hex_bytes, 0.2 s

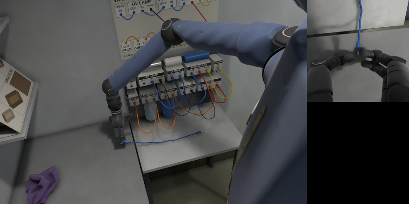R -288 1057 1071, 1 100 -5, 8 -5 -100, 17, tips 0 -21 159, 15 19 160, -15 19 160. Base. Camera 1883, -6 61 79, 100 9 0

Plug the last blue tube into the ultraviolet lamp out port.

8067FE814800800800E2B800800800800800800800800800800800800
